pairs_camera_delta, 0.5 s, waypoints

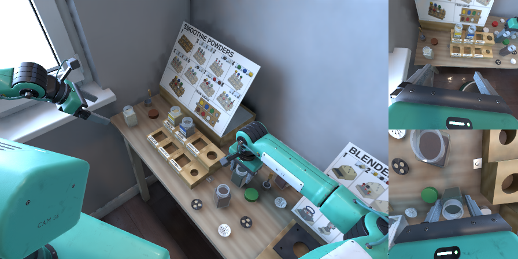R 166 157 888, -2 66 75, -67 -56 48, 60. L -304 -64 790, 51 28 81, 53 64 -55, 110. Base. Camera 1624, 2 -66 -75

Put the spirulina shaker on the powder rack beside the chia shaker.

R: position x=+0 y=+1 z=-1 grip=-12 | base forward=+0 left=+0 turn_left=+0.0
